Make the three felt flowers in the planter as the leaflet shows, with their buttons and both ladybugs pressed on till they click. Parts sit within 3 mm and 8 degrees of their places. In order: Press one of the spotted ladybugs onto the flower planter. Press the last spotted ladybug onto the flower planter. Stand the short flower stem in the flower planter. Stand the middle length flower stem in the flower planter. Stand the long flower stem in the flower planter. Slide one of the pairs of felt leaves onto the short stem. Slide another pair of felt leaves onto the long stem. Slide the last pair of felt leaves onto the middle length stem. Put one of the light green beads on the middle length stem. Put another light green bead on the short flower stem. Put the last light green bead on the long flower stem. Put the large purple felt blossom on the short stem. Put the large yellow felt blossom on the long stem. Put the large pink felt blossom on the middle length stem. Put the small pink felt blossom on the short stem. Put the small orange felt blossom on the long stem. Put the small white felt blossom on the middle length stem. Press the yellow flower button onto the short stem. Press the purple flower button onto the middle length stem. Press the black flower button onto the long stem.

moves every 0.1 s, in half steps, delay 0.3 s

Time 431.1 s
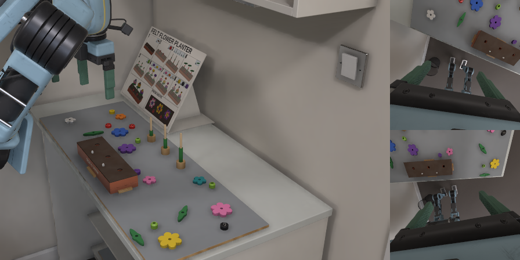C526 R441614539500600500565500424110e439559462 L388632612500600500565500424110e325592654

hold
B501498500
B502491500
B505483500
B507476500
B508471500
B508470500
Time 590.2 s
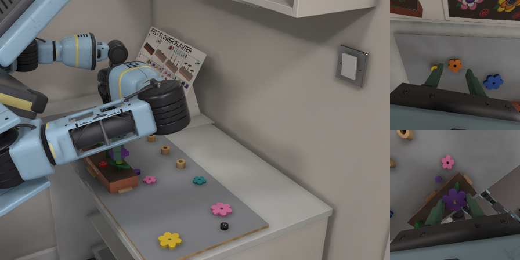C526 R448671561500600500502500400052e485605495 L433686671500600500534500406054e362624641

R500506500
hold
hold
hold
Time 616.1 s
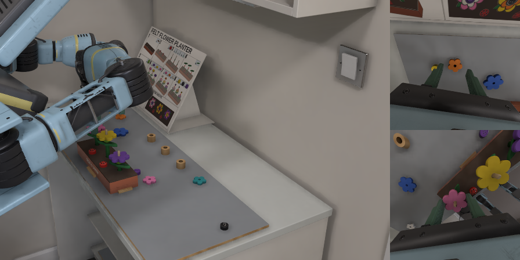C526 R426670599500600500502500400052e462605532 L433686671500600500534500406054e362624641

hold
hold
hold
hold
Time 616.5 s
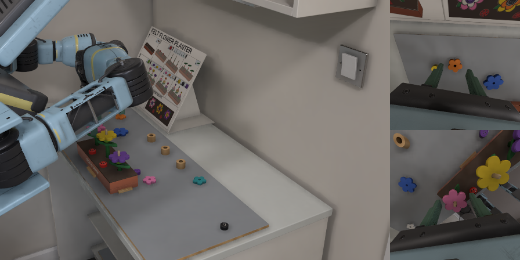C526 R426670599500600500502500400066e462605532 L433686671500600500534500406054e362624641

R500486500
R500468500e494476497
R500448500
R505436497
R523440481500502500500
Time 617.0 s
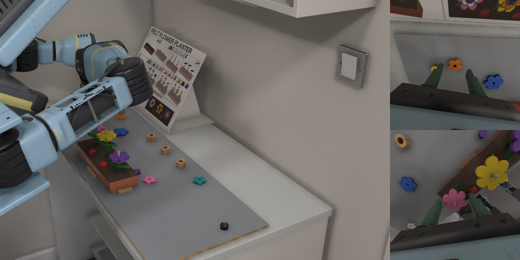C526 R426668599500600500502500400065e462605531 L433686671500600500534500406054e362624641

R544456462500504500500
R561480450500504500500
R568498443500504500500
R571510441498504500500
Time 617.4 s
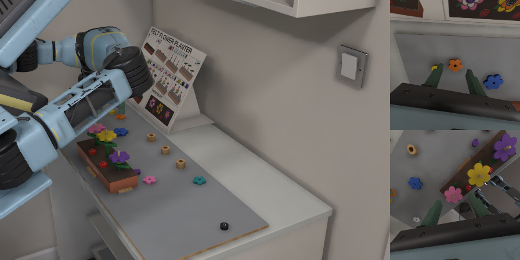C526 R429655596500600500501500400065e462598528 L433686671500600500534500406054e362624642

R571512441498504500500e546504434
R571512441500506500500
R573512439500506500500
R573514437
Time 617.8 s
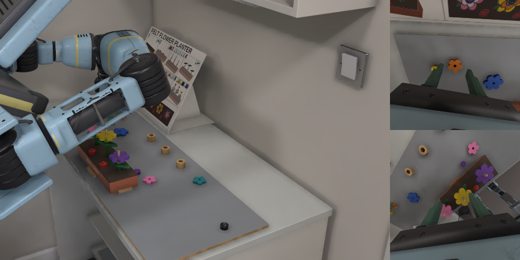C526 R444655584500600500498500400065e473597515 L433686671500600500534500406054e362625642

R569516441498504500500e528508429
R560534446498504500500
R551552455500504500500
R534568472
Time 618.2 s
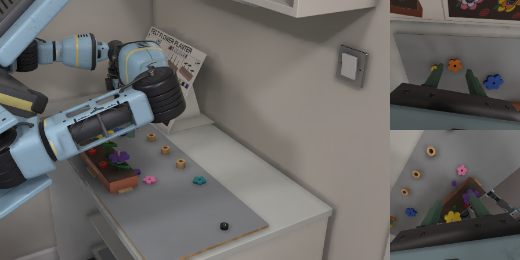C526 R459658571500600501495501400065e482599499 L433686671500600500534500406054e362624641

R516576488
R505568497
R502552500
R502538500e501514506
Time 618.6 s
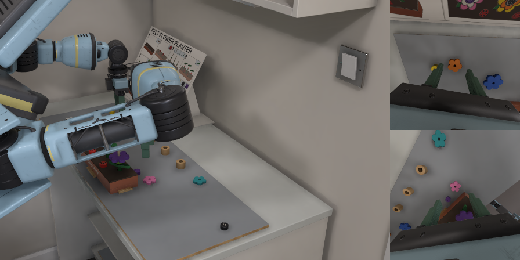C526 R469670563500600500492500400065e487605488 L433685671500600500534500406054e362624641

R500528500
R500520500
R500518500
R500512500
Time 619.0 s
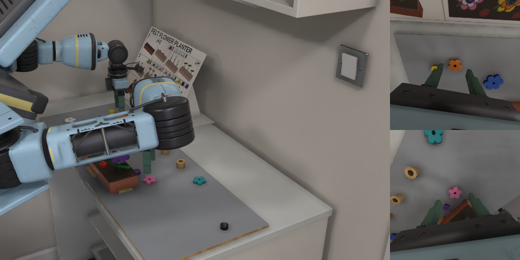C526 R469681562500600500492500400065e488611489 L433685671500600500534500406054e362624641

R500508498
R500504498
hold
hold
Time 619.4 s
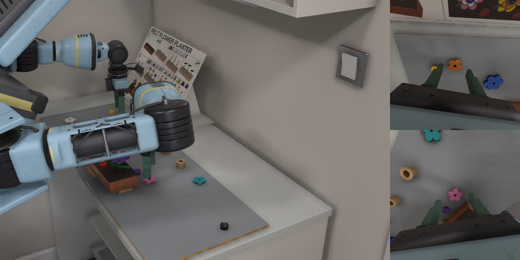C526 R469684562500600500492500400065e488613489 L433686671500600500534500406054e362624641

R498508500500500500495
R498516500
R498524500500500500495
R500526500500500500495
R500524500500500500495
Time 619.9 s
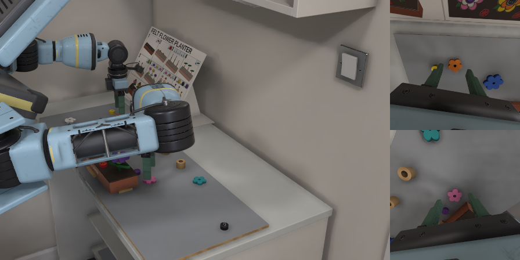C526 R469686562500600500492500400060e488613489 L433686671500600500534500406054e362624641

R500518500500500500496
R500514500
R500510500
hold
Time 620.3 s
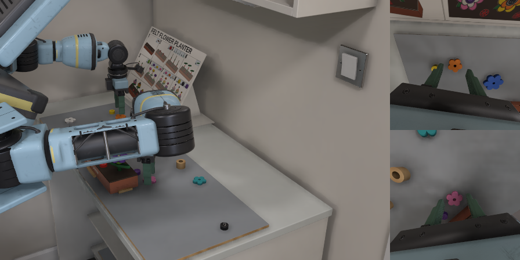C526 R469691562500600500492500400051e488616490 L433686671500600500534500406054e362624641

hold
hold
R500500500500500500495
hold
R500500500500500500495
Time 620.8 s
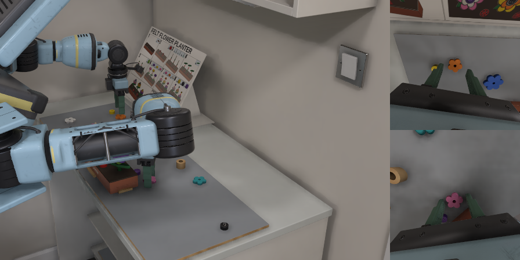C526 R469692562500600500492500400051e488617490 L433686671500600500534500406054e362624641

hold
R500500500500500500495
hold
R500500500500500500495
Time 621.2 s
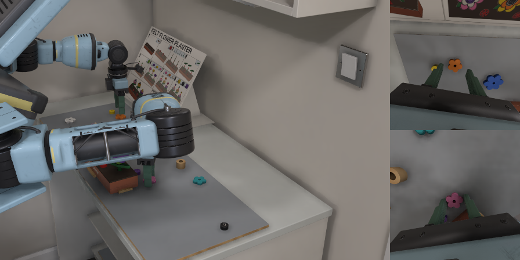C526 R469692562500600500492500400042e488617490 L433686671500600500534500406054e362624641

hold
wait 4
R500490500
R498480500
R498464500e498476498
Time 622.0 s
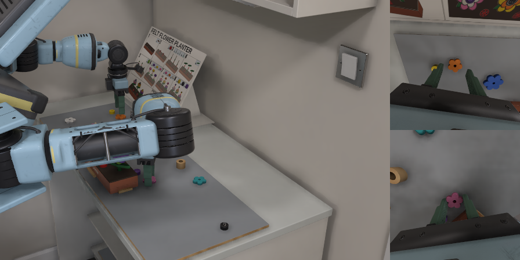C526 R469692562500600500492500400037e488617490 L433686671500600500534500406054e362624641

R498450500
R498432498
R498418498
R498410498500498500500
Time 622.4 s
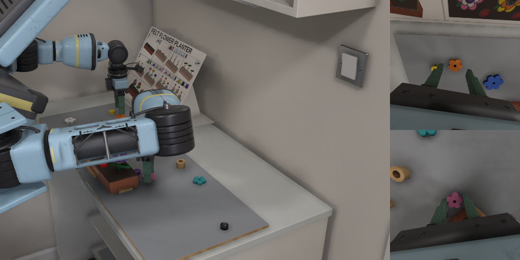C526 R469688562500600500492500400037e488615490 L433686671500600500534500406054e362624641

R492412499500494500500e491454495
R478434499498482500500
R466456499498472500500
R462476501500468500500
